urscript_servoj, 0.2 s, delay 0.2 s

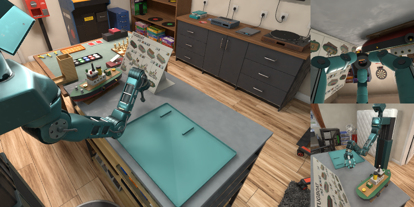R joints -17 40 98 8 -99 -91, 594 288 950, 16 83 -54, -67 49 56, 25, tips 0 -20 152, 18 10 152, -19 11 152. Torso joints 546. Base. Camera 42 -527 1586, 52 58 -63, 75 -67 0
servoj([-0.2972, 0.7034, 1.7029, 0.1429, -1.7239, -1.5951])
rq_move(211)
set_thumb([0.000, -0.020, 0.152])
set_index([0.018, 0.010, 0.152])
set_middle([-0.019, 0.011, 0.152])
set_torso([0.546])
set_base([0.000, 0.000, 0.0000])

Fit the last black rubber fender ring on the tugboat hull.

servoj([-0.4033, 0.8584, 1.2419, 0.3871, -1.5119, -1.5588])
rq_move(237)
set_thumb([0.000, -0.008, 0.146])
set_index([0.001, 0.001, 0.144])
set_middle([-0.002, 0.002, 0.143])
set_base([0.000, 0.000, 0.0002])
